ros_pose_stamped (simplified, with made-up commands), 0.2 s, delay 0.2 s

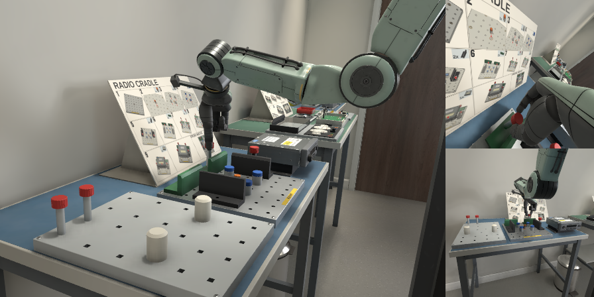R 322 -522 924, -1 -1 -100, -50 -87 1, 15, tips 17 32 148, 22 79 150, 8 54 84, -13 51 74. Base. Camera 737 384 1157, -44 -87 -24, -90 44 5
pose: {position: {x: 0.3223, y: -0.5217, z: 0.9243}, orientation: {x: 0.966, y: -0.258, z: -0.002, w: 0.007}}
gripper: {position: 0.0150}
thumb: {thumb_x: 0.0175, thumb_y: 0.0323, thumb_z: 0.1484}
index: {index_x: 0.0216, index_y: 0.0788, index_z: 0.1498}
middle: {middle_x: 0.0083, middle_y: 0.0539, middle_z: 0.0835}
ring: {ring_x: -0.0135, ring_y: 0.0506, ring_z: 0.0742}
base: {forward: 0.0000, left: 0.0000, turn_left: 0.000}

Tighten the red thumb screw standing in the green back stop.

pose: {position: {x: 0.3216, y: -0.5213, z: 0.9238}, orientation: {x: 0.966, y: -0.259, z: -0.003, w: 0.006}}
gripper: {position: 0.0013}
thumb: {thumb_x: 0.0007, thumb_y: 0.0423, thumb_z: 0.1487}
index: {index_x: 0.0388, index_y: 0.0694, index_z: 0.1500}
middle: {middle_x: 0.0083, middle_y: 0.0538, middle_z: 0.0828}
ring: {ring_x: -0.0134, ring_y: 0.0506, ring_z: 0.0735}
base: {forward: 0.0001, left: 0.0000, turn_left: 0.000}
